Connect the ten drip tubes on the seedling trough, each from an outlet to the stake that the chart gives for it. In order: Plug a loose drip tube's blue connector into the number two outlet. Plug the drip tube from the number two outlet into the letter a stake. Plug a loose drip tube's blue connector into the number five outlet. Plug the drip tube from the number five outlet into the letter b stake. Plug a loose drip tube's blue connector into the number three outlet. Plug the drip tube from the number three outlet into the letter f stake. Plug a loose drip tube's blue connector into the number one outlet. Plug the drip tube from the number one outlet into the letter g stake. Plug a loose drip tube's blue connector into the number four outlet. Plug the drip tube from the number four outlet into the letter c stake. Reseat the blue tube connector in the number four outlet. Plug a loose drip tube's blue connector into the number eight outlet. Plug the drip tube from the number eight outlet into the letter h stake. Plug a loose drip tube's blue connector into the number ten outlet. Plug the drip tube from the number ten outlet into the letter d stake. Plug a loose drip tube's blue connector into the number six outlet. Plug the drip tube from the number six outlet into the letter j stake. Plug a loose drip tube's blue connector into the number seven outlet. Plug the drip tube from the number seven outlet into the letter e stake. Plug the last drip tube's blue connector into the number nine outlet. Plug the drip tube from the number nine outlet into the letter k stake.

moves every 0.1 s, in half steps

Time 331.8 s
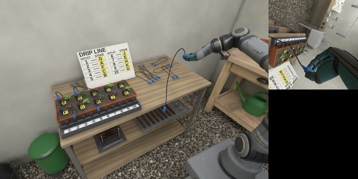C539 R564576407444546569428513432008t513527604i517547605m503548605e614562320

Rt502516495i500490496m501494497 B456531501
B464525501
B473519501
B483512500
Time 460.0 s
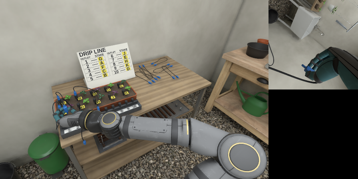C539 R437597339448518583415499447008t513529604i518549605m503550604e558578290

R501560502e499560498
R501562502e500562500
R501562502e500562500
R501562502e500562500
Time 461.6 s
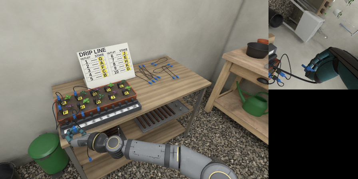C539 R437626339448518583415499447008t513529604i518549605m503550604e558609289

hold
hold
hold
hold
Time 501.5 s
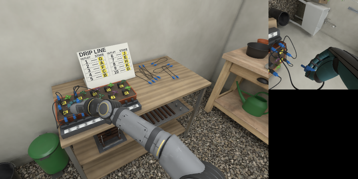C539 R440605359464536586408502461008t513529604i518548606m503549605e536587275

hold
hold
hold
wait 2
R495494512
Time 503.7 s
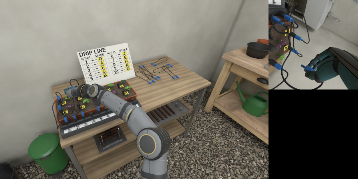C539 R419618395462535586408499460007t513529604i518548605m503549605e515600310

R495562512
R498538507
R499520504
hold
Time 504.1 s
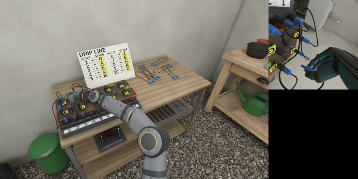C539 R419626397463535586408499460007t513529604i518548605m503549605e516604313

hold
hold
hold
R502502501
R504506501502500501500
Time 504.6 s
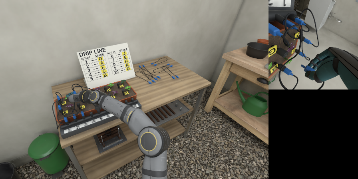C539 R419626397463535586408499460007t513529604i518548605m503549605e516604314

R506512500
R509518502503500503500
R509524502504498505500
R509528502506498505500
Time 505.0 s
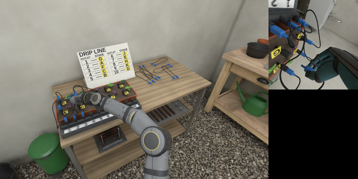C539 R420629397462533586408499460007t513529604i518548605m503549605e519606315

R506532500
R502532499
R498530499
R495526497
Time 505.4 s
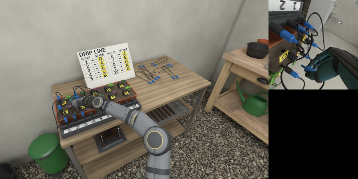C539 R420634397461532587409498459007t513529604i518548605m503549605e521609317

R493520496
R492514494
hold
hold
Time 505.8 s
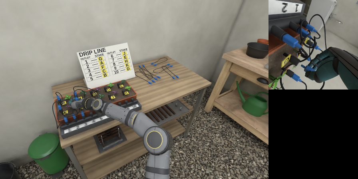C539 R419636396461532587409498459007t513529604i518548605m503549605e521611318

hold
R500500500
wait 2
R500502500498500499500
R501504502
R501506502497500497500
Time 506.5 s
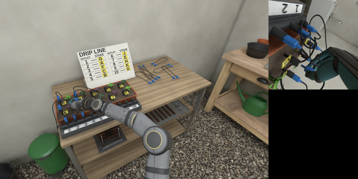C539 R419637396461532586409499459007t513529604i518548605m503549605e521611318

R501508502494500495500
R501506502
hold
hold
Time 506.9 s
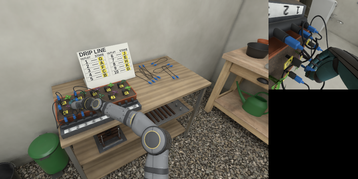C539 R419638396462535585409499459007t513529604i518548605m503549605e520610317

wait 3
R500500500
R500502500
Rt501516494i499488495m501494497
R500504500
R502504499
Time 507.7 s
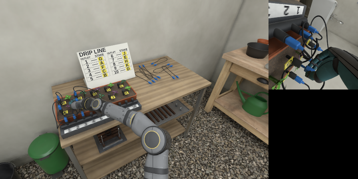C539 R418638396462535586409499459007t512528604i518548605m504549605e519610317

R502506499
R502506501
R501508502
R501500502
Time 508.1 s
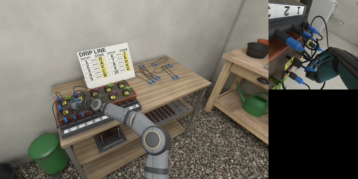C539 R419639396462535586409499459007t511529604i518548605m504549605e520610318

hold
hold
hold
hold
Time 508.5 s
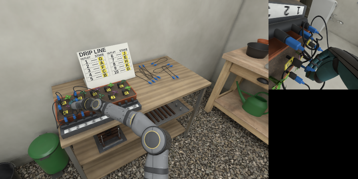C539 R418638396462535586409499459007t511529604i518548605m504549605e520610318

Rt504516494
hold
hold
R500504500
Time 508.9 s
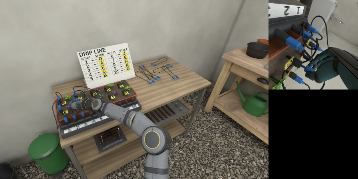C539 R419638396462535586409499459007t512528604i518548605m504549605e520610318

hold
hold
hold
R502506499
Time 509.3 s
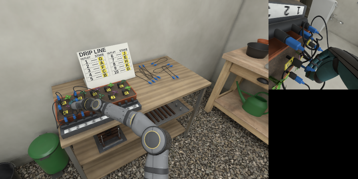C539 R418638396462535586409499459007t512528604i518548605m504549605e520610318

R501504502
R501502502
hold
R501500502
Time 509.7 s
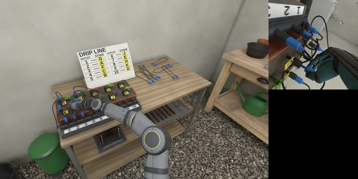C539 R418638396462535586409499459007t512529604i518548605m504549605e520610318

R504498499
R501500498
hold
R498498499
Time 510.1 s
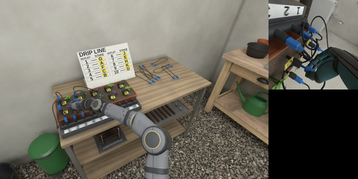C539 R419638396462535586409499459007t512528604i518548605m504549605e520610317

R498500501
R498502501
R498504501
R499504498t504517495m500495498
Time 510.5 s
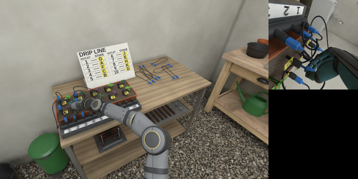C539 R418638396462535586409499459007t512528604i518548605m504549605e519610317

hold
R500504500
hold
R501504502500500500500
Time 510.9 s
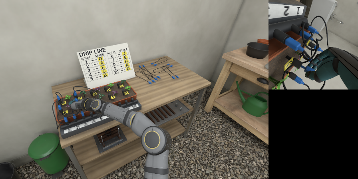C539 R418638396462535586409499460007t512528605i518547605m504549605e519610318

R499502502t506517494
hold
R499500504
R501498504
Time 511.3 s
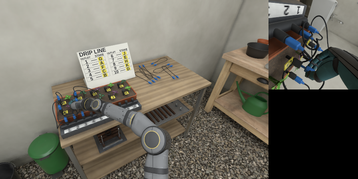C539 R418638396462535586409499460008t512528605i518547605m504549605e519610318

R501500504
R503498503
R505498503
R504500501
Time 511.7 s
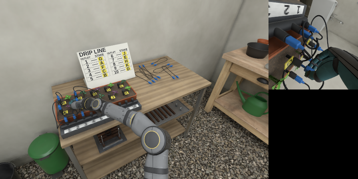C539 R419638397462535586409499460007t514528605i518548605m504549605e519610318

R502504501
hold
hold
hold
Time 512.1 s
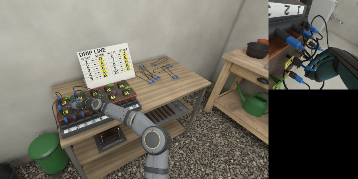C539 R419638397462535586409499460007t513528605i518548605m504549605e520610318

hold
R502502499
hold
hold
R502498499
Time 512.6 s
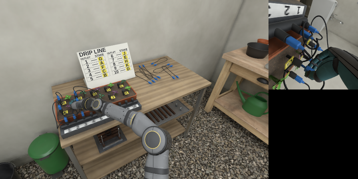C539 R419638396462535586409499460007t513528605i518548605m504549605e520610318

R501500498
hold
R501498496t503518493
R499498496
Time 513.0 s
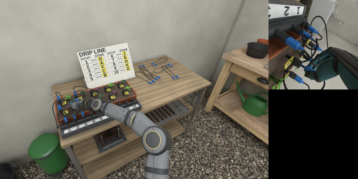C539 R419638396462535586409499460007t514528605i518548605m504549605e520610317

R498502499
R500504500
R500504500
hold
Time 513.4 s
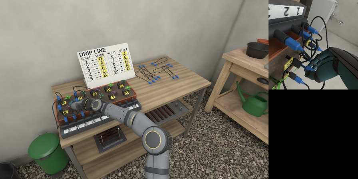C539 R419638396462535586409499460007t513528605i518548605m504549605e520610317

R500506500
hold
R501504502
R501502502
R496500501
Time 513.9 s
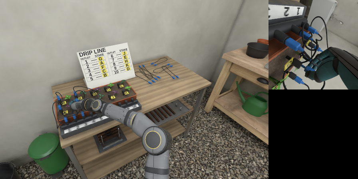C539 R419638396462534586409499460007t513528605i518548605m504549605e520610317

hold
R496498501
R496500501
R498502501
